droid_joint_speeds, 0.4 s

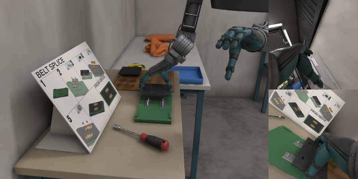R joints 5 8 -43 104 -28 -96 79, 437 -88 51, 2 0 -100, 76 -65 1, 96, tips 15 -17 120, 21 111 121, 4 110 124, -12 110 121. L joints -9 45 -15 129 -44 -53 78, 538 325 299, 79 22 -57, -55 -15 -82, 96, tips 15 12 123, 21 -106 124, 4 -106 125, -13 -107 122. Torso joints 552. Base. Camera 1045 698 479, -49 -78 -39, -84 54 -2

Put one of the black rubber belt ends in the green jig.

[0.00, -0.01, -0.01, -0.02, -0.01, 0.02, 0.01, 0.00, -0.001, -0.004, 0.000, 0.000, 0.000, 0.000, 0.001, -0.003, 0.003, 0.000, 0.000, 0.000, 0.00, 0.00, 0.00, 0.00, 0.00, 0.00, 0.00, 0.00, 0.000, 0.000, 0.000, 0.000, 0.000, 0.000, 0.000, 0.000, 0.000, 0.000, 0.000, 0.000, 0.000, 0.000, 0.000, 0.000]
